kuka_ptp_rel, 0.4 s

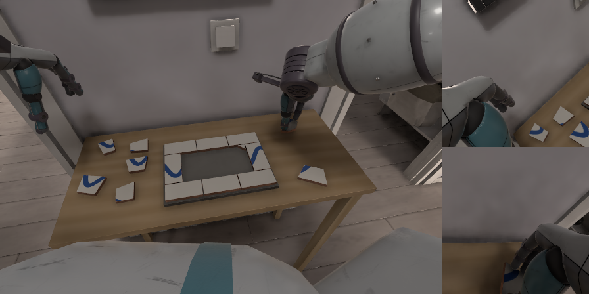R joints -20 126 27 114 53 -52 101, 731 -397 67, 1 -1 -100, 89 -46 1, 44, tips 22 25 153, 30 88 154, 6 91 154. L joints 90 55 -43 141 56 -105 66, 571 185 225, 0 0 -100, -100 0 0, 119, tips 21 14 152, 30 -130 154, 6 -130 154. Torso joints 380. Camera 153 -208 525, 70 4 -71, 4 -100 -1

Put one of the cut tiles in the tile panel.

R: PTP_REL {A1 5.76, A2 -1.88, A3 -5.87, A4 3.33, A5 0.92, A6 18.98, A7 -25.85}
R: GRIP(29.5)
L: PTP_REL {A1 -0.17, A2 0.18, A3 0.06, A4 -0.05, A5 0.00, A6 0.24, A7 -0.11}
